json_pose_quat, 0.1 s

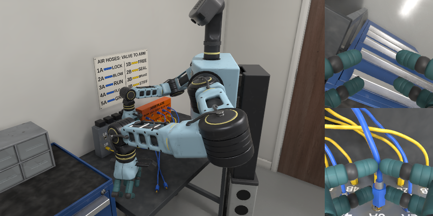R 460 -173 955, -2 0 -100, 46 89 0, 0, tips 19 -8 108, 19 8 107, -19 12 107, -19 -12 107. L 295 371 1030, 0 0 -100, -1 100 0, 33, tips 19 25 110, 19 -25 110, -19 -25 110, -19 25 109. Base. Camera 84 919 1549, 17 -91 -37, -99 -17 -2
{"right": {"position": [0.460, -0.173, 0.955], "rotation": [0.008, -0.236, -0.972, 0.000], "gripper": 0.000, "thumb": [0.019, -0.008, 0.108], "index": [0.019, 0.008, 0.107], "middle": [-0.019, 0.012, 0.107], "ring": [-0.019, -0.012, 0.107]}, "left": {"position": [0.295, 0.371, 1.030], "rotation": [0.000, 0.004, -1.000, 0.002], "gripper": 0.033, "thumb": [0.019, 0.025, 0.110], "index": [0.019, -0.025, 0.110], "middle": [-0.019, -0.025, 0.110], "ring": [-0.019, 0.025, 0.109]}, "base": [0.000, 0.000, 0.000]}

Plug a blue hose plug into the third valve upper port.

{"right": {"position": [0.478, -0.185, 0.923], "rotation": [0.004, -0.242, -0.970, 0.000], "thumb": [0.019, 0.002, 0.099], "index": [0.019, -0.007, 0.094], "middle": [-0.019, -0.004, 0.094], "ring": [-0.019, 0.003, 0.094]}, "left": {"gripper": 0.034, "ring": [-0.019, 0.025, 0.110]}}
